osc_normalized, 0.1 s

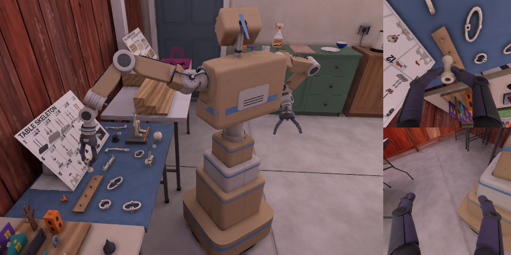R -113 -324 54, -65 56 -51, 74 62 -26, 126, tips 0 -74 146, 0 74 147. L 84 778 142, -12 23 -97, -87 -50 -1, 9, tips 0 14 145, 0 -12 146. Base. Camera -928 819 881, 74 -43 -53, -51 -86 -1

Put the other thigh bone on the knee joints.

[0.001, -0.002, -0.001, 0.000, 0.000, 0.000, -1.00, 0.000, 0.000, 0.000, 0.000, 0.000, 0.000, 0.102, -0.095, 0.048, -0.018, -0.005, -0.162, 1.00, 0.000, 0.000, 0.000, 0.000, 0.000, 0.000, 0.000, 0.000, 0.000]
